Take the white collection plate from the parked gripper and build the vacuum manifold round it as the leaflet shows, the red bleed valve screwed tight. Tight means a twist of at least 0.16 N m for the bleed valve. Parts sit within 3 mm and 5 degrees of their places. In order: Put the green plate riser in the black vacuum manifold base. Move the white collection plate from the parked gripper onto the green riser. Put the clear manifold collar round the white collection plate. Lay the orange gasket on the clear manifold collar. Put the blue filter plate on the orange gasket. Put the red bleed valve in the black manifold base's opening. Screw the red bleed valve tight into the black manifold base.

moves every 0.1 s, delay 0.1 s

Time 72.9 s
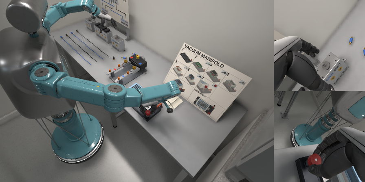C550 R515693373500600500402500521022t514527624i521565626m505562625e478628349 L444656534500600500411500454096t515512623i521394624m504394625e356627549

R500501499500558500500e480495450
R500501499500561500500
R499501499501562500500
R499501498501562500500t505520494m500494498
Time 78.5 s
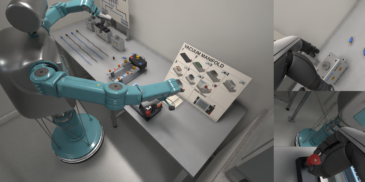C550 R515693373500600500400500502024t515524625i521566626m504562626e479627351 L444656534500600500411500454096t515512623i521394624m504394625e356627549

Rt502519495i500488497m501497498
Rt502515496i500490497
Rt502516496i499489497
R500500499500510500500t502518495i499488496m500496498
R500500499500525500500t503520494i499486496m500495498
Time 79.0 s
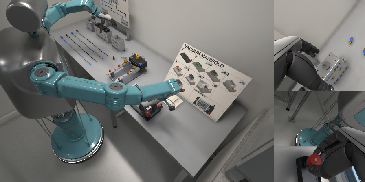C550 R515693373500600500400500503022t515527624i521565625m504562625e479627351 L444656534500600500411500454096t515512623i521394624m504394625e356627549

R500501499500541500500
R500501499500553500500
R499501499500560500500e479495447
R499501499500562500500
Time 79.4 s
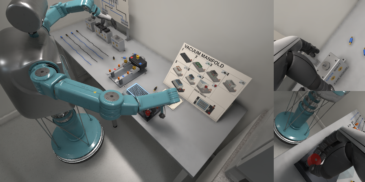C550 R515693374500600499421501561021t514527624i521565626m504562625e476628340 L444656534500600500411500454096t515512623i521394624m504394625e356627549

R499501498501562500500
R499500498501561500500
R498500499501556500500
R498501499501548500500t506520494
